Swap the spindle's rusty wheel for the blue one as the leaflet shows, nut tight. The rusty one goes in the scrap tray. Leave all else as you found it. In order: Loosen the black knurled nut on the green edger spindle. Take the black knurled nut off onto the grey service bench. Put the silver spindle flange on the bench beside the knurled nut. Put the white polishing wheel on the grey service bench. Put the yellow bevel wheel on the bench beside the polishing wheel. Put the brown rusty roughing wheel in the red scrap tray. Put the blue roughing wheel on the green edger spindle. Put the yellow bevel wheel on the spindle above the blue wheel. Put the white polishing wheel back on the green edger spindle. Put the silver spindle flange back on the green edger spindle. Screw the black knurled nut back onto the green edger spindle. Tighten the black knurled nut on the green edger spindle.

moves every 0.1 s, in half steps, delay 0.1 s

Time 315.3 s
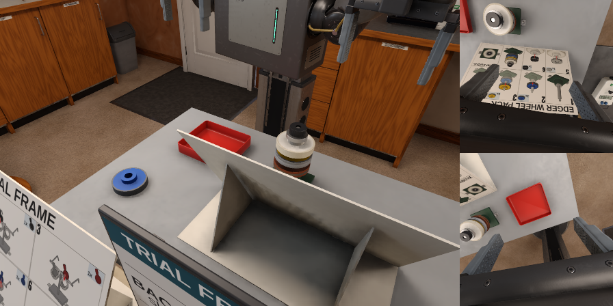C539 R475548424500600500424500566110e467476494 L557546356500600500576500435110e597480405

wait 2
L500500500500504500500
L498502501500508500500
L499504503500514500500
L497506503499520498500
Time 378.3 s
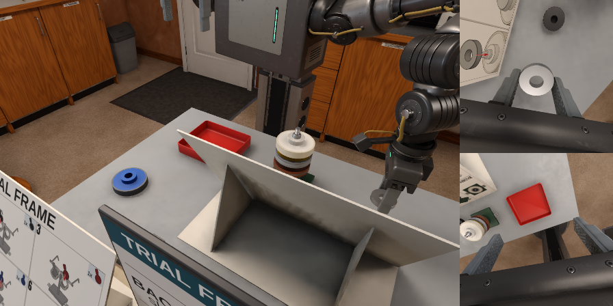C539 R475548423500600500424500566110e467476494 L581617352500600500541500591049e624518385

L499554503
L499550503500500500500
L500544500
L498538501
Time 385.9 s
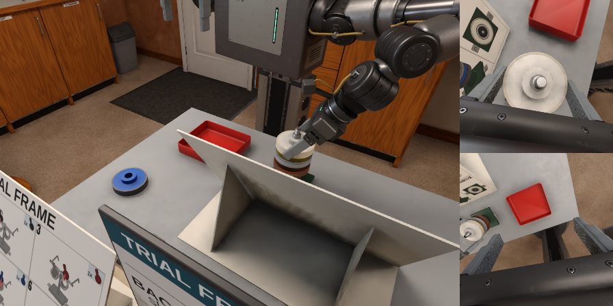C539 R475548424500600500424500566110e467477494 L538607389448582525543500590089e632528386

L502484499
L502480499
L502476499
L502474499
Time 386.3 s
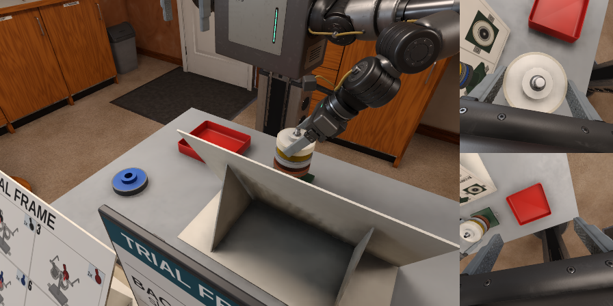C539 R475548424500600500424500566110e467477494 L538604389448582525543500590089e633527387

L500472500
L500472500
L501472502
L501470502
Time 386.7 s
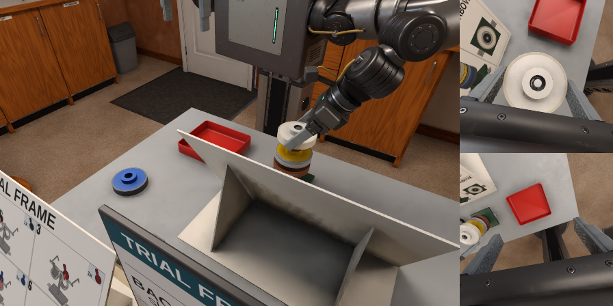C539 R475548424500600500424500566110e467477494 L538600389448582525543500590089e633525388

L501472502
L500474500
L500478500
L500480500
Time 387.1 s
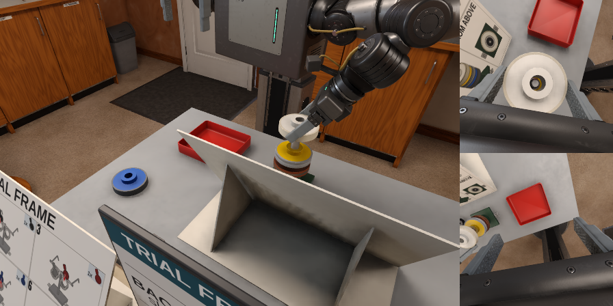C539 R475548423500600500424500566110e467477494 L538594389448582525543500590089e634523390

L501482502
L501484502
hold
L500496500
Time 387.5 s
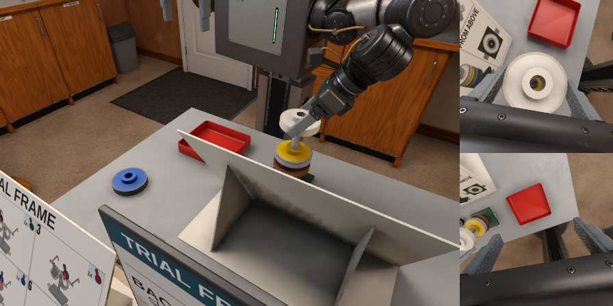C539 R475548423500600500424500566110e467477494 L538591389448582525543500590089e635522391

hold
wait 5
L499498503
hold
hold
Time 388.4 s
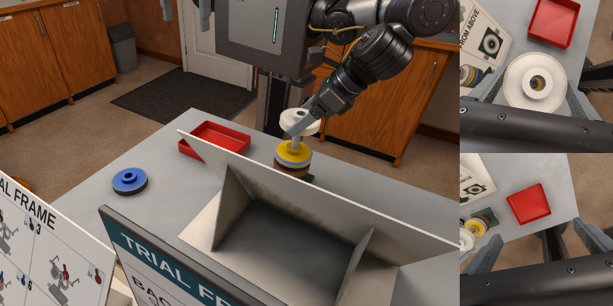C539 R475548423500600500424500566110e467477494 L538591389448582525543500590089e635522391

L500498500
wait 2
Le494472508
Le487446517
Le478432523
Le474432522
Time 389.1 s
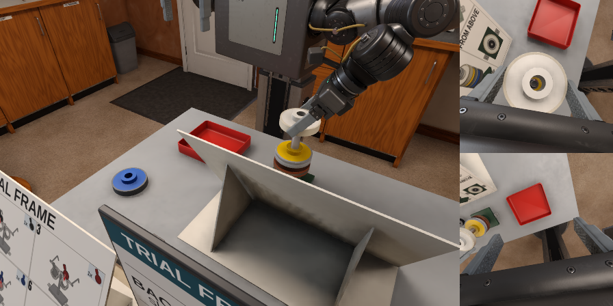C539 R475548423500600500424500566110e467476494 L538591389448582525543500590089e633517392

Le468430522
Le461430522
Le455434522
Le450436522
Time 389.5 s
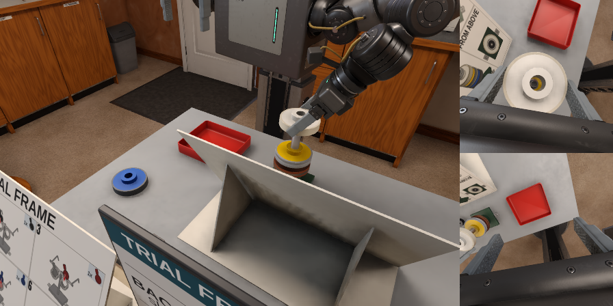C539 R475548423500600500424500566110e467476494 L538591389448582525543500590089e627503396

L504490501e468454522
L509480501e493474522
L524476496e520490525
L539480490e531496527
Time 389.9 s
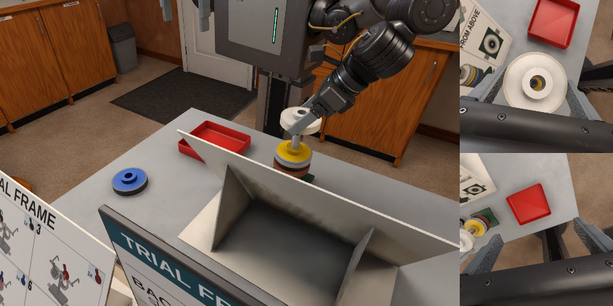C539 R475548424500600500424500566110e467477494 L538589389448582525543500590089e621494400

L556490484e540504528
L567498480e542508528
L577504479e542508529
L581506477e538506529
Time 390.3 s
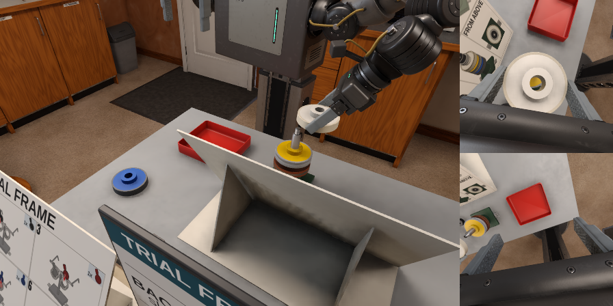C539 R475548423500600500424500566110e467477494 L549587386448582525543500590089e628494406

L583508477e533504528
L583508477e527502527
L585508476e521502524
L587510475e517500519
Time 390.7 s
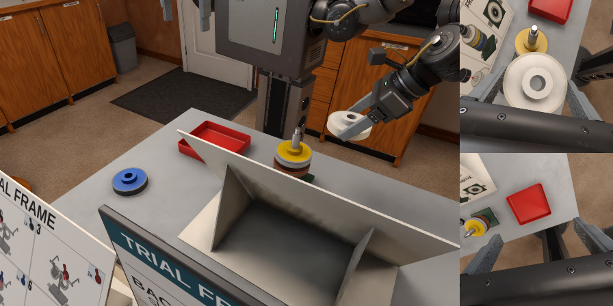C539 R475548423500600500424500566110e467476494 L565589382448582525543500590089e635495412

L587514475e513502512
L582520475
L579532478
L574544482
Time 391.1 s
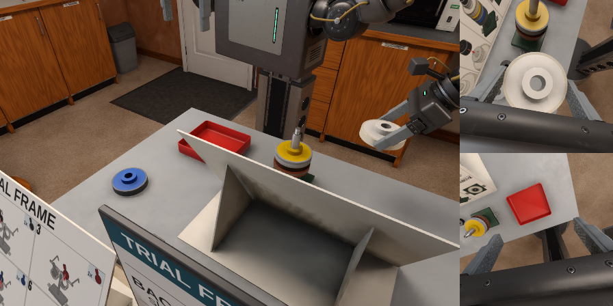C539 R475548424500600500424500566110e467476494 L582592377448582525543500590089e638496415

L566558487
L554566489
L539576490
L529580492
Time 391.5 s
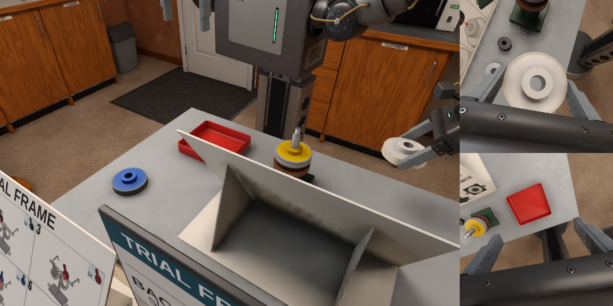C539 R475548423500600500424500566110e467476494 L595603374448582525543500590089e641502411

L520582495
L512576498
L503568501
L499562503
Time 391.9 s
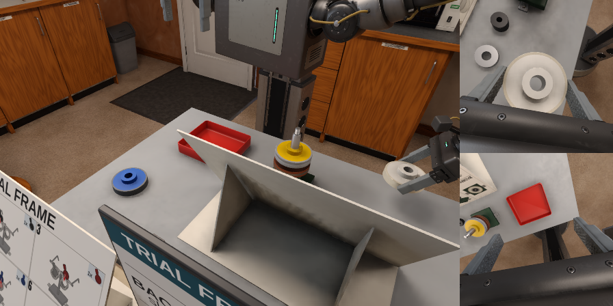C539 R475548423500600500424500566110e467476494 L600619372448582525543500590089e643512404

L498552501
L500546500
L502536499
L502530499
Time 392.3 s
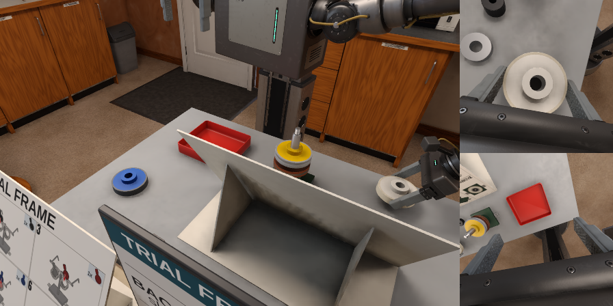C539 R475548423500600500424500566110e467476494 L600631372448582525543500590089e644521399

L500520500
L500512500
L500506500
hold
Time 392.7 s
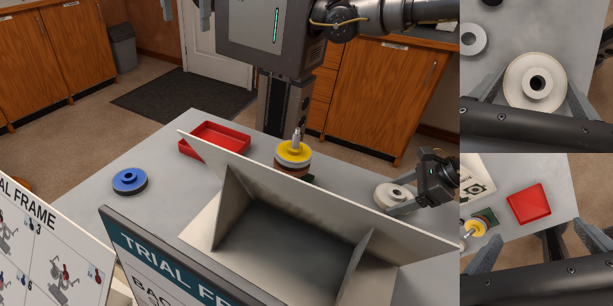C539 R475548423500600500424500566110e467476494 L600636372448582525543500590089e644526398

L500498500
hold
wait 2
L500500500500500500521
hold
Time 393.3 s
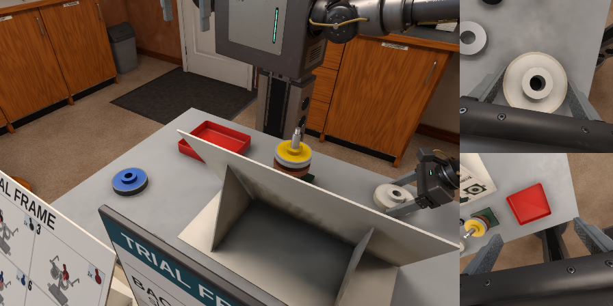C539 R475548423500600500424500566110e467476494 L600636372448582525543500590089e644526397

hold
hold
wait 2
L500488500
L500476500
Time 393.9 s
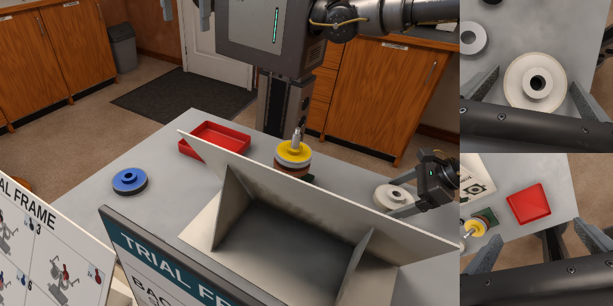C539 R475548424500600500424500566110e467476494 L600636372448582525543500590110e644526397

L500460500
L500450500
L494436502
L485430505
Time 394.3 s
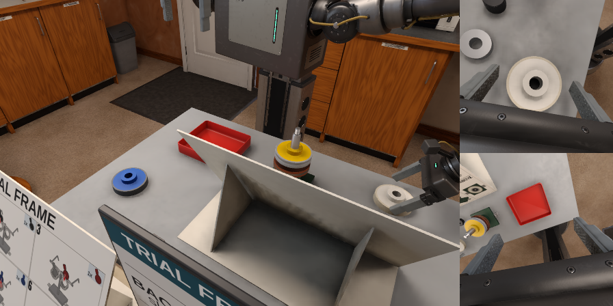C539 R475548424500600500424500566110e467476494 L600630372448582525543500590110e643520399

L469428507
L450434509
L433450513
L423466515
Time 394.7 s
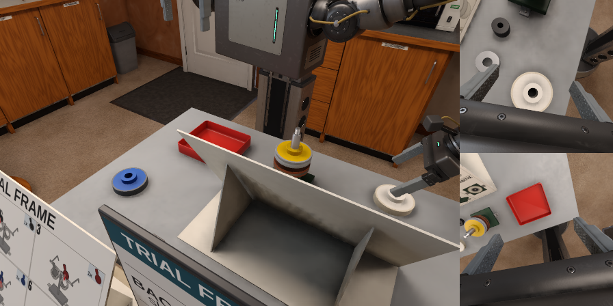C539 R475548424500600500424500566110e467476494 L594616373448582525543500590110e642510404

L418478514
L416484515
L416488515
L416490515
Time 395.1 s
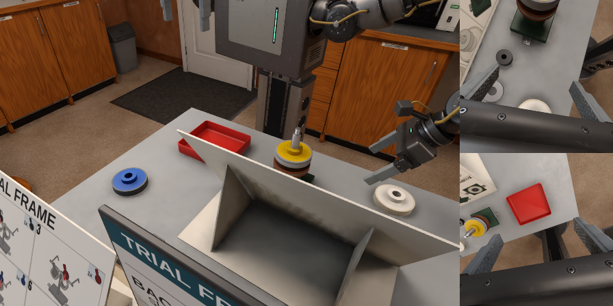C539 R475548424500600500424500566110e467476494 L579611376449582525543500590110e640509403

L415492518
L414496520e474512469
L419502523e471512466
L427506526e469512467
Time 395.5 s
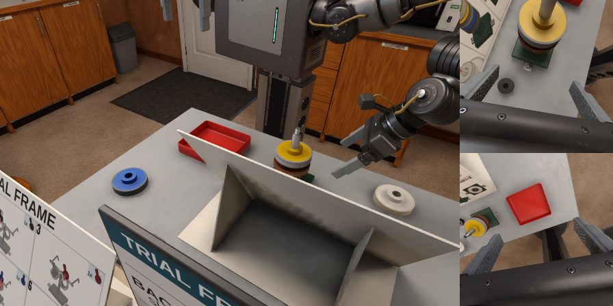C539 R475548424500600500424500566110e467477494 L561609379449582525543500590110e635511398

L434510528e470512468
L442512527e466512470
L449512524e467508472
L455510522
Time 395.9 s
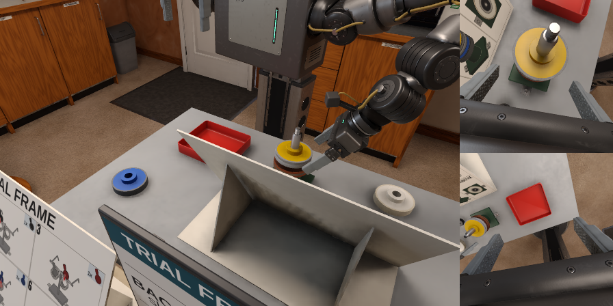C539 R475548424500600500424500566110e467477494 L548611384449582525543499590110e629513391

L462510520
L470508517
L477506513
L483504510
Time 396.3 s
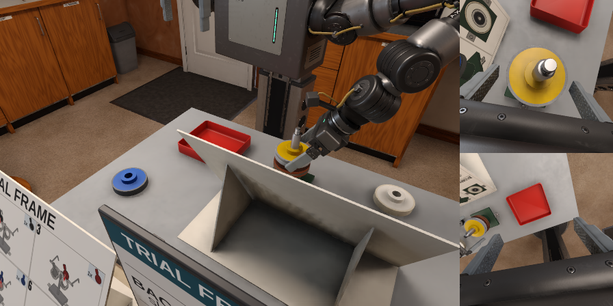C539 R475548424500600500424500566110e467476494 L540613388449582525543500590110e622514386

L489502504
hold
hold
hold
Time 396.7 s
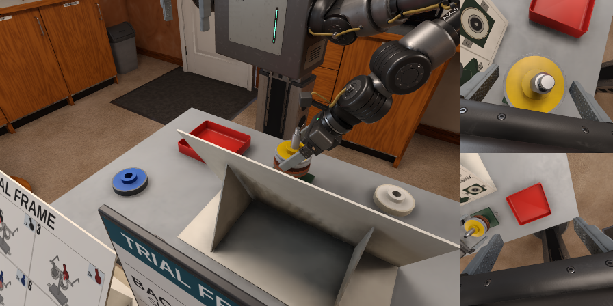C539 R475548424500600500424500566110e467476494 L537614389448582525543500590110e620514385

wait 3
L502502499500500500460
L503502501500500500460
L503500501500500500460
hold
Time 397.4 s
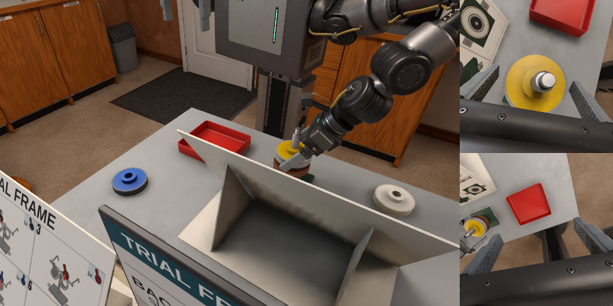C539 R475548424500600500424500566110e467476494 L538614389448582525543500590110e620515385

L500500500
L498500501500500500460
L498500501500500500460
L498500501500500500490
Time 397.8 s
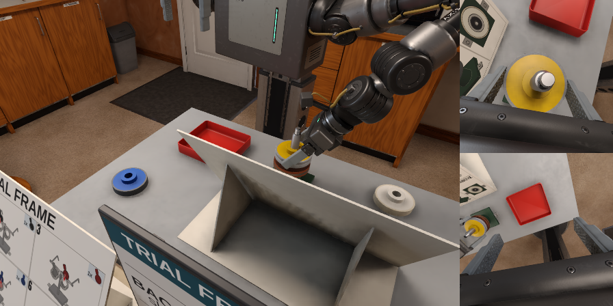C539 R475548424500600500424500566110e467476494 L538614389448582525543500590089e620515385

L500500500500500500490
L500500500500500500490
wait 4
L500496500
L500492500
L501486502
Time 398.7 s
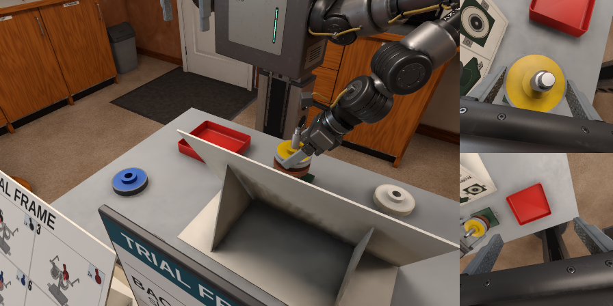C539 R475548423500600500424500566110e467476494 L538614389448582525543500590089e620515385

L501480502
L501476502
L503472501
L503470501
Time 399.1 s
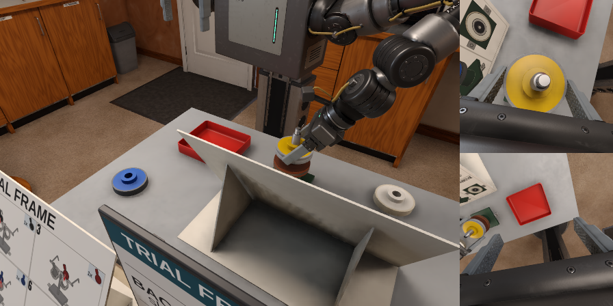C539 R475548423500600500424500566110e467476494 L538610389448582525543500590089e621513387

L501466502
L501464502
L501464502
L501464502
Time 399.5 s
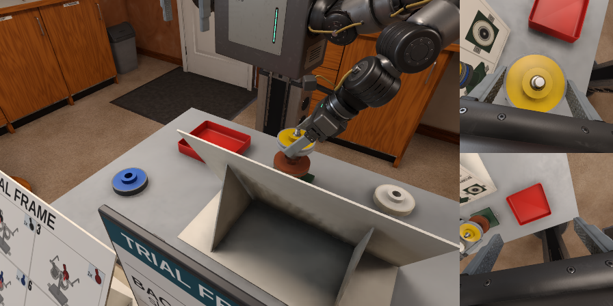C539 R475548423500600500424500566110e467476494 L538604389448582525543500590089e623509390

L501464502
L501464502
L501466502
L501464502
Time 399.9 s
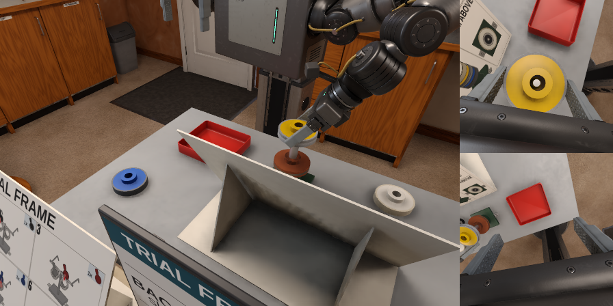C539 R475548423500600500424500566110e467476494 L538597389448582525543500590089e625505394

L501464502
L506464500e511480524
L516464498
L537468497
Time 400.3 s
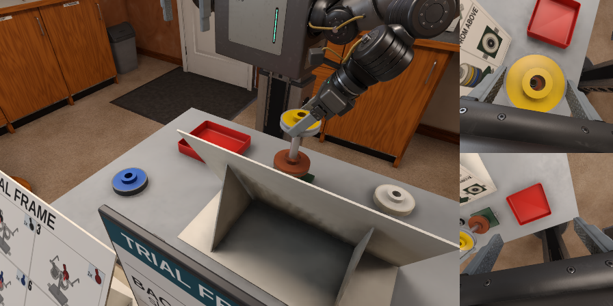C539 R475548423500600500424500566110e467476494 L539591389448582525543500590089e626502397

L557478499
L573492497
L581502494
L583506494e547504547
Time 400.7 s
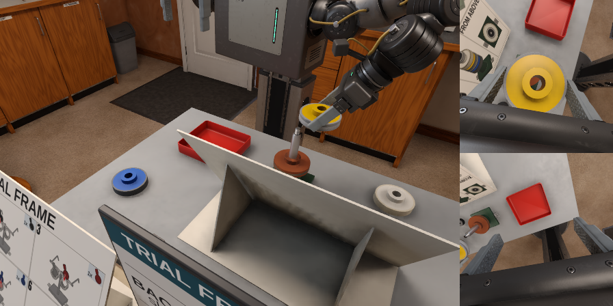C539 R475548424500600500424500566110e467477494 L551587389448582525543500590089e636502405

L582508492e536496547
L580516491
L576526492
L564546494
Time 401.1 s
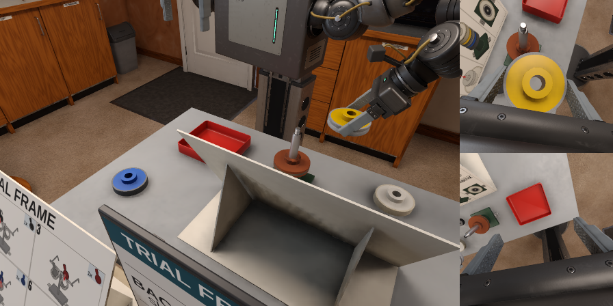C539 R475548424500600500424500566110e467477494 L567590387448582525543500590089e644503414

L551562494
L533576499
L521580499
L510582499
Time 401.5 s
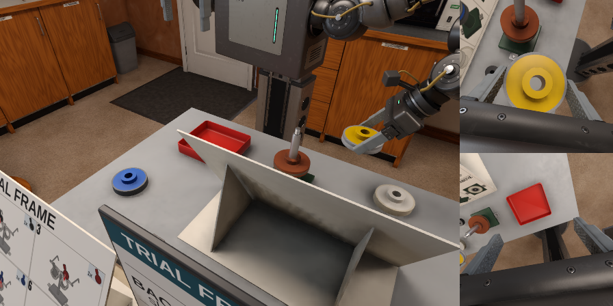C539 R475548423500600500424500566110e467476494 L576603386448582525543500590089e647508413

L504582499
L502578499
L502572499
L502564499
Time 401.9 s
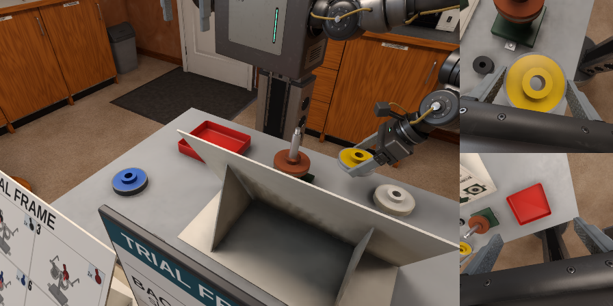C539 R475548423500600500424500566110e467476494 L577619386448582525543500590089e648519406

L501554502
L500546500
L500540500
L500532500
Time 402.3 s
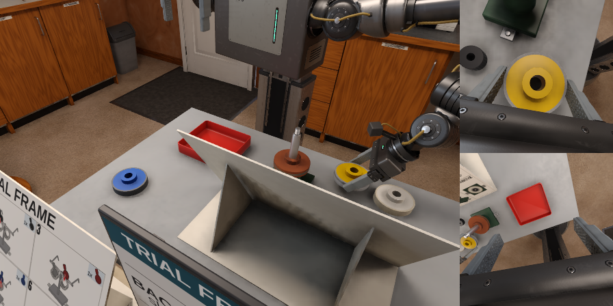C539 R475548423500600500424500566110e467476494 L577631386448582525543500590089e648528401

L501526502
L501518502
L499512503
hold
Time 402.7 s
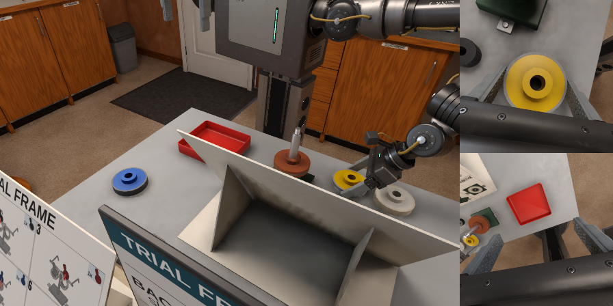C539 R475548423500600500424500566110e467476494 L577636386448582525543500590089e648533399

hold
hold
L500500500500500500521
hold
hold
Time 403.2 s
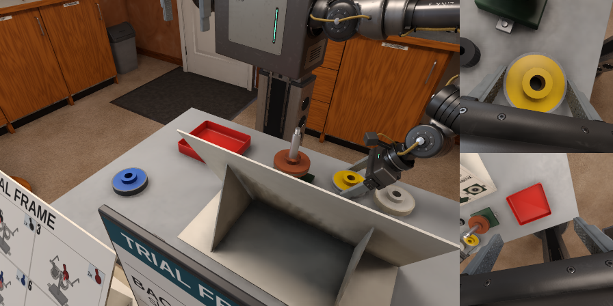C539 R475548424500600500424500566110e467476494 L577636386448582525543500590091e648534399

hold
hold
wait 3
L498490501
L498478501
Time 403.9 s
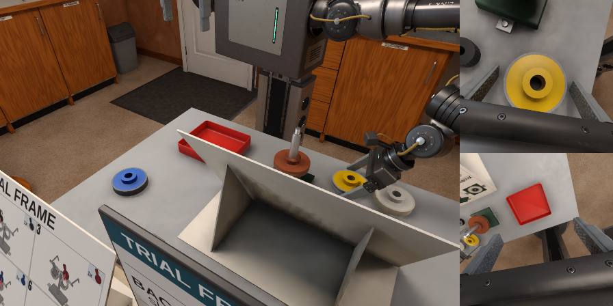C539 R475548424500600500424500566110e467476494 L577636386448582525543500590110e648534399

L498462501
L498452501
L493440498
L483434495
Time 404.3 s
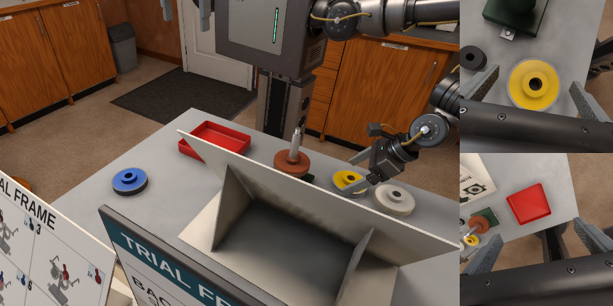C539 R475548424500600500424500566110e467476494 L577629386448582525543500590110e648529401

L460448484e490484497
L439470477
L424490476
L420498480
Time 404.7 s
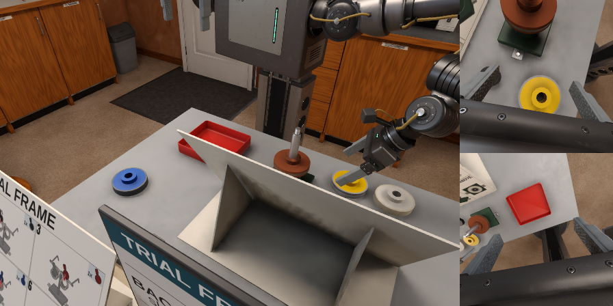C539 R475548424500600500424500566110e467477494 L568620383449582525543500590110e647525400

L426504495
L435504508e479552465
L441502519e465506468
L440500523
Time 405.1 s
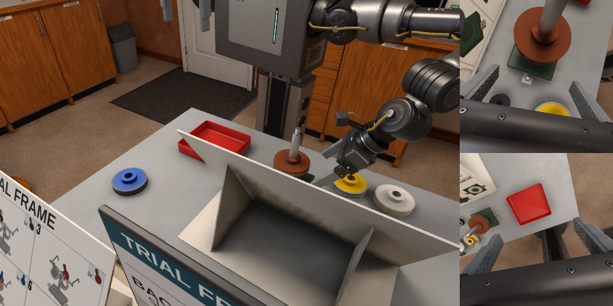C539 R475548423500600500424500566110e467477494 L554621382449582525543499590110e643539392

L441502525
L449502523
L458502519
L466500517
